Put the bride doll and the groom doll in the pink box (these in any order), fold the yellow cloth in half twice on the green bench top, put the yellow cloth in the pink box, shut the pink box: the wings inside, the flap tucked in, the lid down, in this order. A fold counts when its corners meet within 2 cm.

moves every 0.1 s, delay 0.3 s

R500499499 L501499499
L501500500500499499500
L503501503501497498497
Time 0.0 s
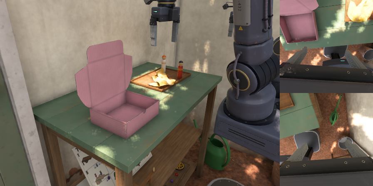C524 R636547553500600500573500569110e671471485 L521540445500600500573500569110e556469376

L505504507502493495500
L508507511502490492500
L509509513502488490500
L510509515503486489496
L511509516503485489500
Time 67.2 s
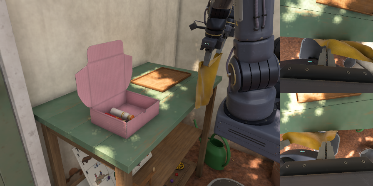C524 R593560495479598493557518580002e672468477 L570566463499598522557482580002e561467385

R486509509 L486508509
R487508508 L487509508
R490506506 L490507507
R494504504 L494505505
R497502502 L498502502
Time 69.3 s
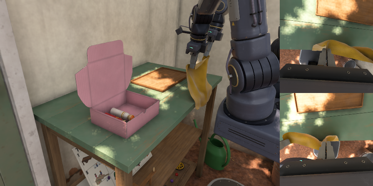C524 R581566503479597494557518580002e650466474 L558572471499598522557482580002e558468397

R488508508499499498500 L488507508499500498500
R488508508499500498500 L488507508499501499500
R488508508499500499500e476506502 L488507509499501499500
R489508508499500499500 L489507509499500498500
R489508508499499498500 L488508509499500498500
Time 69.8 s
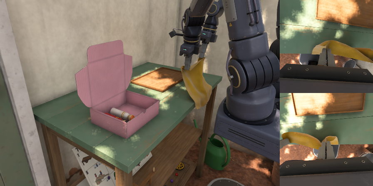C524 R576569506482598492557518580002e640467475 L553575475502598520557482581002e555469402

R488508507498499498500 L488509508499500498500
R489509507 L489509507498500498500
R489510507499500498500 L489510506498500498500
R489509508499499498500 L490509507499501498500
R489509507499499498500 L490509507
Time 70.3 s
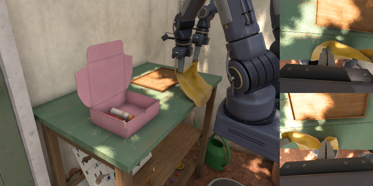C524 R570574511485598489557518580002e629470477 L546580480506598518557482580002e551472409

R489509508499500499500 L490509507499500498500
R490509508498500498500 L490509507498500498500
R490509508498499498500 L489509507498500498500
R489509507498499497500 L489508508498501497500
R490508507 L490507507
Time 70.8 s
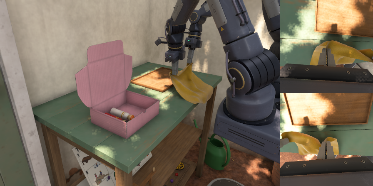C524 R564579515488598487557518580002e619475481 L540585484509598515557482580002e546476416

R492505505499500498500 L492506505499500498500
R495503503499499499500 L495503504499500499500
L498501501
R500500500
R501499500500500500500
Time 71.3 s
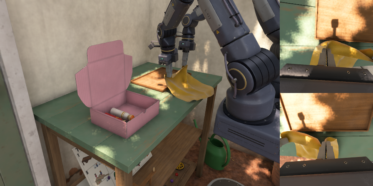C524 R558584519493598484557518580002e611481485 L535589488514598512557483580002e541481422

hold
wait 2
R499498500
R496497501 L502499500
R493496503 L503499500
R492495505 L503498500
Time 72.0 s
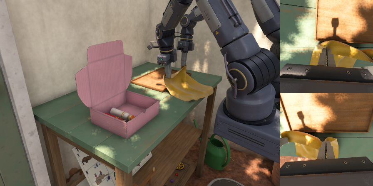C524 R558584519494598483557518580002e610482486 L534590488514598511557483580002e541482422

R491494505 L503498500
R491494505500500500500 L504497500
R490494505 L504498500
R491494505 L504498500
R493495503
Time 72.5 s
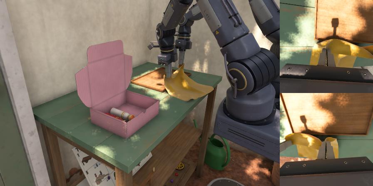C524 R554582521494598483557518580002e608484487 L535589488514598511557483580002e541482422

R495496502
R498497501 L501499499
hold
hold
hold
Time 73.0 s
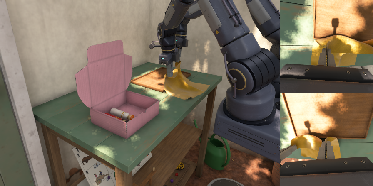C524 R550580524494598483557518580002e606486488 L536589488514598511557483580002e542482422

R503500498 L502499498500500499500
R506501496 L503499497
R511502493500500499500 L505499495
R515503491499500499500 L507500493499500499500
R518503490499500499500 L508500491
R518503489499499499500e505494494 L509500491499500498500
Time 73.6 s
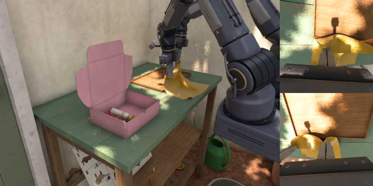C524 R550580523494598483557518580002e607485487 L537589488515598511557482580002e542481422

R517504489499499498500 L510500491499501498500
R517504489 L510501490498501498500
R517504489499500498500 L510501491
R518505488 L511502491499500499500
R517505489499499498500 L510503492499500498500
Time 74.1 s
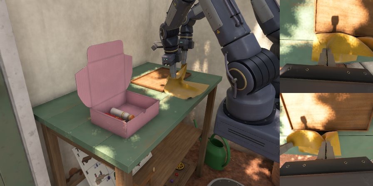C524 R558582518496598481557518580002e610482485 L541589484517598509557482580002e542480420

R517505489499499498500 L510503492
R516505489498500498500 L509502493499500498500
R515504489 L508501494499500499500
R513503491499499499500 L506501495499500499500
R509502494 L505501497
